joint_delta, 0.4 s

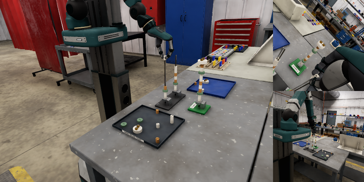R joints -100 30 128 -17 2, -41 484 269, -3 4 -100, -15 99 4, 6, tips 15 36 125, 21 57 125, 4 57 125. Torso joints 827. Base. Camera 679 908 473, -69 -59 -42, -62 78 -8

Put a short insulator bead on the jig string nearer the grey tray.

R500506501493500494t501507498i500496499m500497499 B500500500
